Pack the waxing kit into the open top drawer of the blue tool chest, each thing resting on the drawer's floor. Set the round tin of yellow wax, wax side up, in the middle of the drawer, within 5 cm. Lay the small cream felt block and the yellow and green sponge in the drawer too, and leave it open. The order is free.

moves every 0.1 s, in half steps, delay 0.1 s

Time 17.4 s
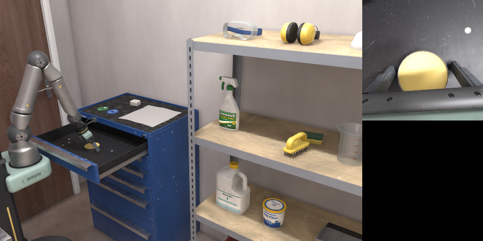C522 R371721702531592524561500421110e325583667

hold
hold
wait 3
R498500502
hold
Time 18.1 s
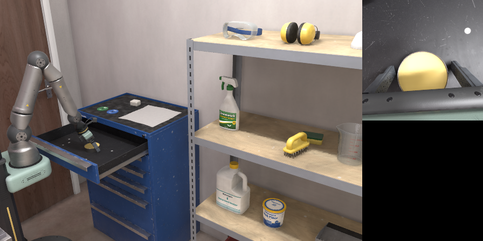C522 R371721702530592524561500421110e325583667

hold
hold
R500480500
R500458500
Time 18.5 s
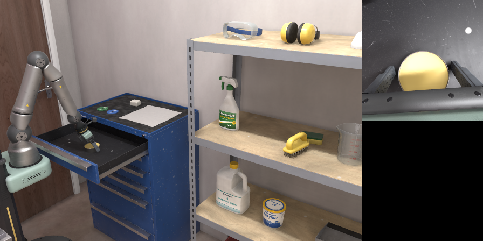C522 R371721702530592524561500421110e325583667

R498434502
R498418504
R500410506500500502500
R503410512
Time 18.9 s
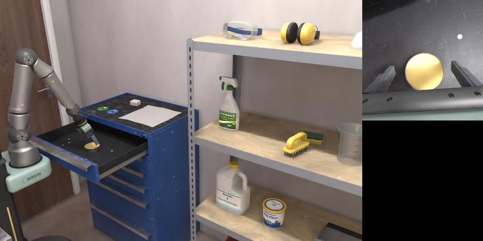C522 R370705703530592524561501421110e307576656

R509418521500498500500
R514424529500496500500
R521432543500492500500
R526438556500490498500
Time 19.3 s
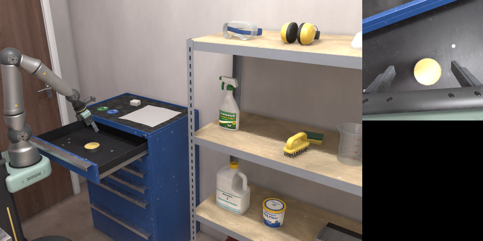C522 R373687708530592525563501422110e299575650

R532446564502490498500
R534452568502490498493
R535460572502490498500
R537470575502490498493
